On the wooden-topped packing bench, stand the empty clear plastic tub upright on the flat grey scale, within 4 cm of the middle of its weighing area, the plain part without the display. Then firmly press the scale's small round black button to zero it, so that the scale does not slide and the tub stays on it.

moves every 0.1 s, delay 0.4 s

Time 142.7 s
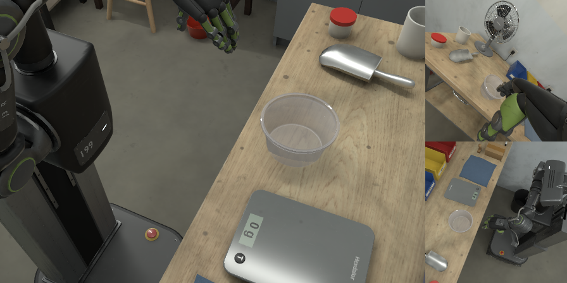C552 R497619412500600500591500458083t516498613i525600610m507602614r489602610l471598591e432571354

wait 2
Rr499492502l500498501
Rr498467499l501481506
Ri501500500r499447479l502457498
Rr500457457l503451476
Rr501480457l503469463
Rl501491472
Rl500500489
Rr500501497l500500495
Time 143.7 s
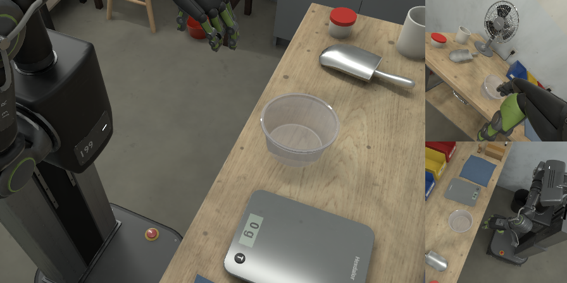C552 R497619412500600500591500458083t516498613i525600610m507602614r487566607l471575597e432571354

R501500499t500505501i500498501m500498501
R503501498t501518502i499493502m500492501r500500498e505501497
R507503495499500499500t500504500i500497501m500496500r500499500e510502494
R511504493499500498500t500511500i500496501m500494500r500500499l500500499e513503491
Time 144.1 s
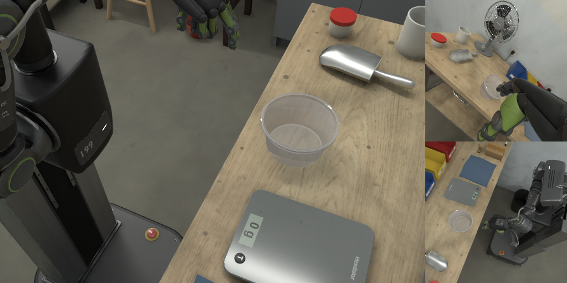C552 R497619412500600500591500458083t516498613i526600610m507602614r488546565l474544561e432571354

R515506490499500497500t500493498i501500500m500501499r500500501l500500501e515504489
R518508488499500496500t500498500i500498501m500500499l500500501e516506489
R520510486498500496500t500511499i500492501m500493500r500500499l500500499e518507487
R521512485498500496500t500500499i500499500m500498500r500501500l501500500e521509486
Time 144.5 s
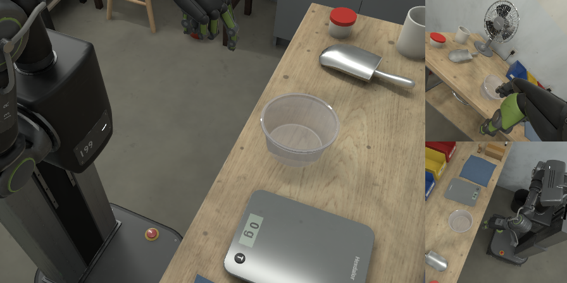C552 R498619411500600500591500458071t517509615i525594612m506597615r488546563l474544558e433572353

R522514485498500495500t500500499i500499500m500496500r500500501l501500500e518509487
R522516485497500495500t500503500m500496500r500499500e512507492
R521517485497500495500t501518499i499494501m500490500r500500498l500500498
R520519486498500495500t500502500i500501500m500497500r500500499l499500500
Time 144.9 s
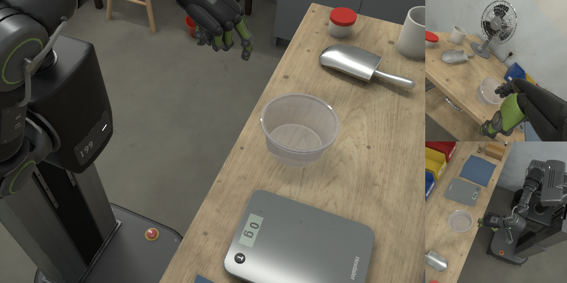C552 R505623406505600498591495459067t516509614i526590612m506594614r488546563l474544558e440574348

R518520488498500495500t500499500i500501500m500498500r500500501
R515521490498500496500i500499500
R512520493498500496500t500501500i500498500m500497500
R508519495499500496500
